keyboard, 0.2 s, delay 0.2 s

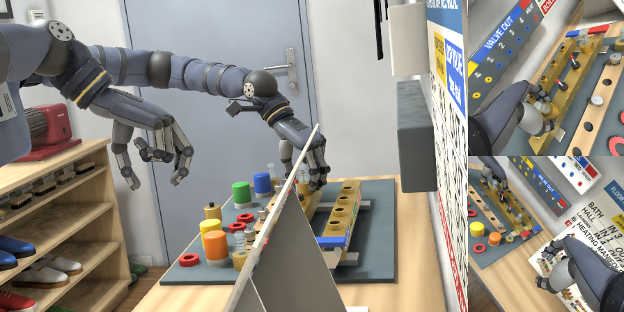R -137 185 791, 0 100 1, 100 0 8, 40, tips 15 19 124, 24 74 125, 7 74 125, -10 40 66, -22 39 59. L 99 321 1142, 0 100 0, -69 0 73, 36, tips 15 -22 124, 24 -73 125, 7 -73 125, -10 -40 59, -22 -41 52. Base. Camera 399, -3 21 98, 99 14 0

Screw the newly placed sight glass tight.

L> q17 z2 middle 0 -1 0 ring 0 1 1 little 0 0 2
